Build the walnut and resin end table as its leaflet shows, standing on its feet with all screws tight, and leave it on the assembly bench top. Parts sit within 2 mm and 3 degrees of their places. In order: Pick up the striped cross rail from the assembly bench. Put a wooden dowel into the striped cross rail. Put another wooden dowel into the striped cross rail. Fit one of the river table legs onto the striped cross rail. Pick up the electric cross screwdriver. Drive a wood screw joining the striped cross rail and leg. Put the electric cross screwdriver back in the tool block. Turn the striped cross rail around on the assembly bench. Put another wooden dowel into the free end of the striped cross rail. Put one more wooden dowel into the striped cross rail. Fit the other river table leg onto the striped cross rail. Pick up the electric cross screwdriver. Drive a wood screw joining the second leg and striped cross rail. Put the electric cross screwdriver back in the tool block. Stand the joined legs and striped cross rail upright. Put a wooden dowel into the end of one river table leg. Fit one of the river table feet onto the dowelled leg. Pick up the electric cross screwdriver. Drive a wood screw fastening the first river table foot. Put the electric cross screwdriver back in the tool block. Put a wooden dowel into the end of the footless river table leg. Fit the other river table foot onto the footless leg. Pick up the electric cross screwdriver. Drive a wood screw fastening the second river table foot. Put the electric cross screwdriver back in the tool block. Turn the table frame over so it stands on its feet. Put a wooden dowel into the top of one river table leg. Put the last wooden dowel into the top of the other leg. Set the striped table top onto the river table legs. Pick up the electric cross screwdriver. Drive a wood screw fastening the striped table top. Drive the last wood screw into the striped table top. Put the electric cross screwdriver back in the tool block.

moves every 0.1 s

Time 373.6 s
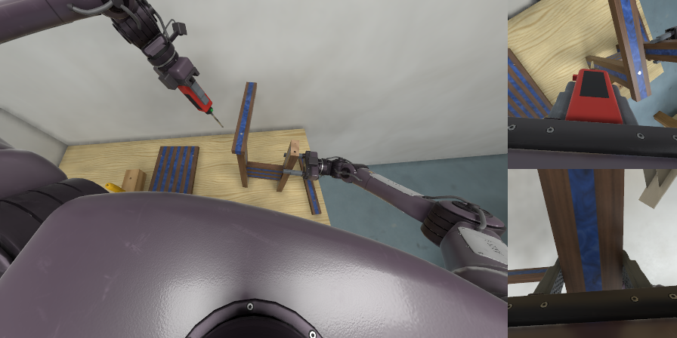C565 R530653329401500512488500401064e605591258 L457600356536593501581469450042e387529293

L455536508499492491500e482533483
L452533503499492495500e487526484
L450530499498493499500e491515487
L447525493497494500500
L446521488497494500500
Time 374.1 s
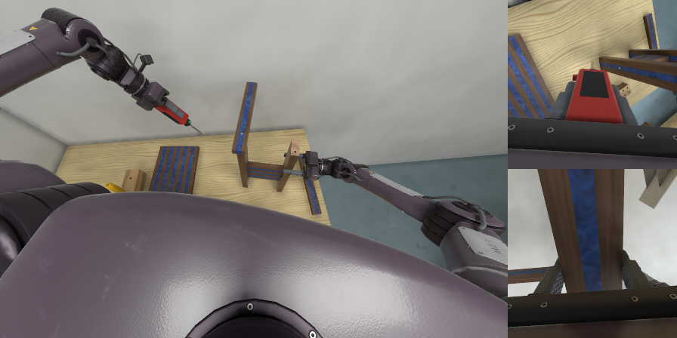C565 R530653329401500512488500401064e605591258 L429618358544590504584460463042e379543283

L445520484497494500500
R498499498 L445520483497494501500
L445520483497492505500
L444521484497491510500
L443521484497491512500
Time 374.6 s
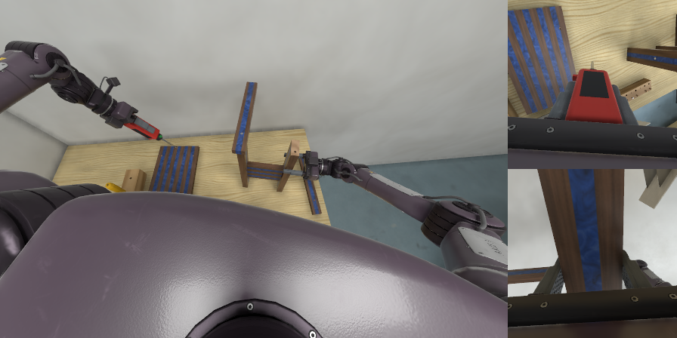C565 R531653329401500513487500401064e606591259 L398630350537593504591464478042e375549274

L442520483497492512500
L442520483497492511500
L443520483497492511500
L443520483498492511500
L444520483498492511500
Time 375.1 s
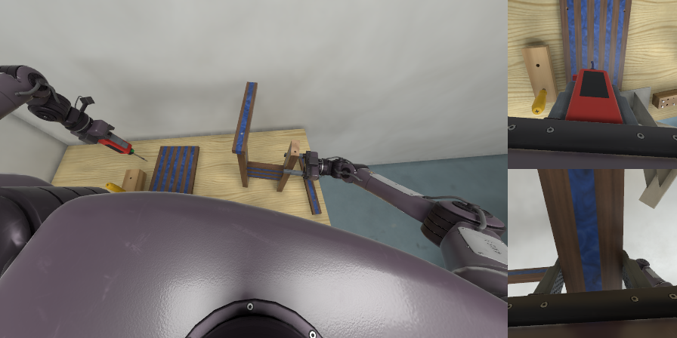C565 R531653329401500513487500401064e606591259 L366643341517598503598483494042e375550271

L444520483498492511500
L446521484498493510500
L455526487498494509500
L469531492499496507500e510506526
L485527495
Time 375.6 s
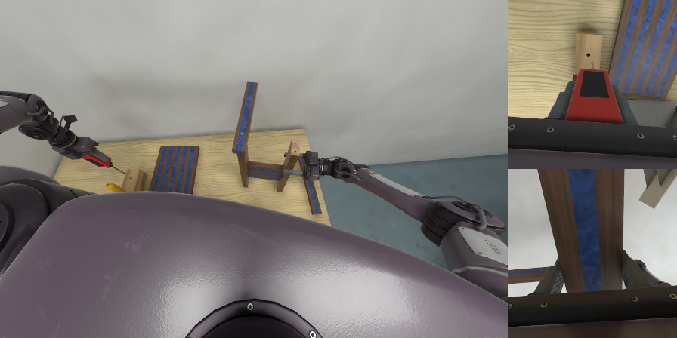C565 R531653330401500513487500401064e606591259 L340657334501600500600499507042e377550279

L496523496
L502514499500500500500
L502507499
L501502498
hold
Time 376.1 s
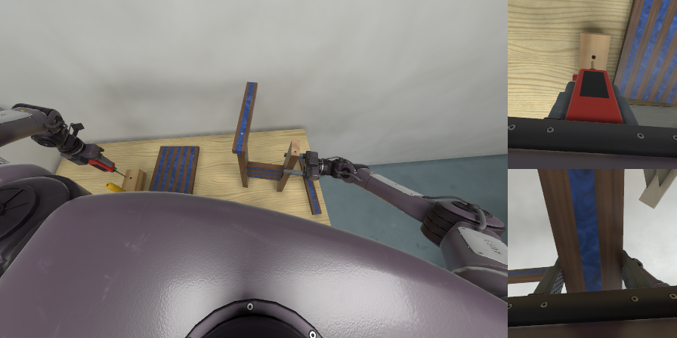C565 R531653329401500512488500401064e606591259 L338665333500600500600500507042e379553283

L501498499
hold
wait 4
L503498498
hold
hold
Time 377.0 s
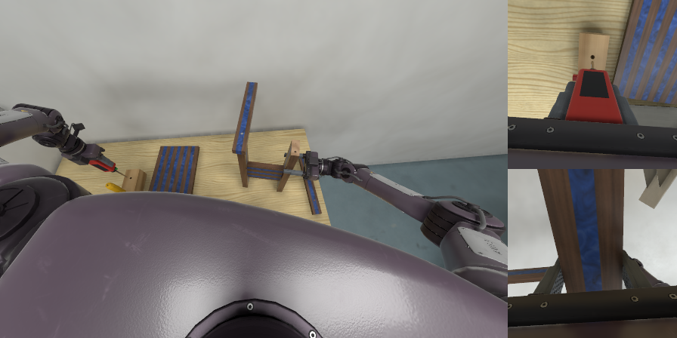C565 R531653329401500513487500401064e606591259 L339665333500600500600500507042e379553283

hold
L501500501
L502502502
L502504501
L501505499
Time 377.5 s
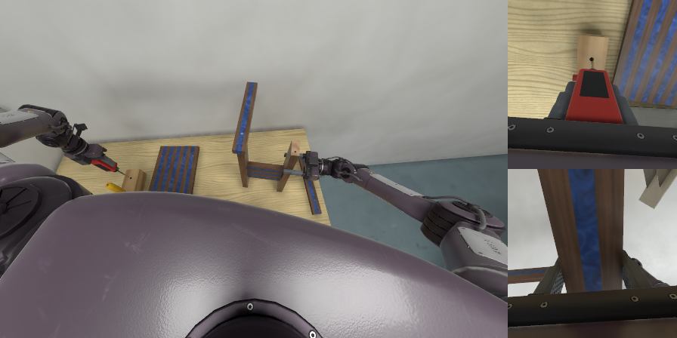C565 R531653329401500513487500401064e606591259 L339667334500600500600500507042e380554284

L500506498
L500506498
L501505499
L501505499
L501505499
